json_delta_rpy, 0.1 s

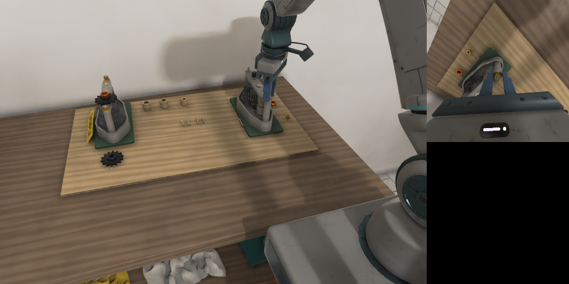R 569 46 144, 0 0 -100, -72 70 0, 21. Base. Camera -132 403 613, 74 -20 -64, -27 -96 -1

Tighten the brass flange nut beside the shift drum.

{"arm": {"position": {"x": -0.1, "y": -0.2, "z": 0.7}, "rotation": {"roll": 0.0, "pitch": 0.0, "yaw": 11.5}}}
